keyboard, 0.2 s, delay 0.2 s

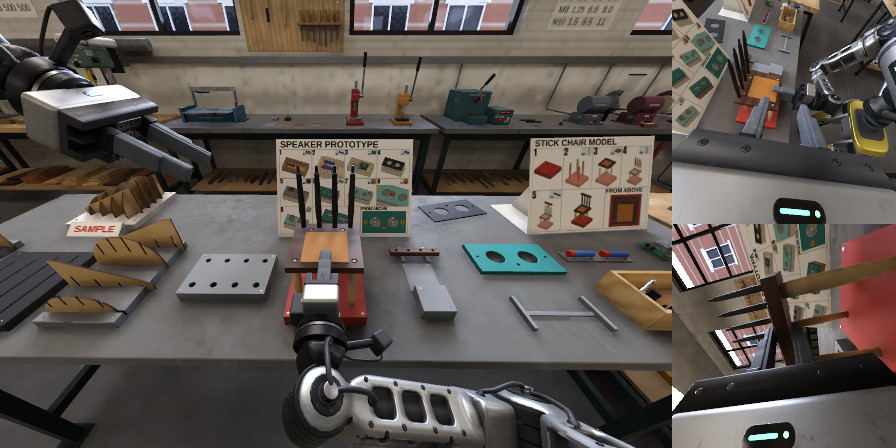R -19 293 293, 1 0 100, 0 100 0, 23. L -187 100 281, 85 53 0, 0 0 -100, 40. Base. Head 0 35. Camera 1285, 0 57 82, 100 0 0

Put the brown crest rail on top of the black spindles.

R> s4 z17
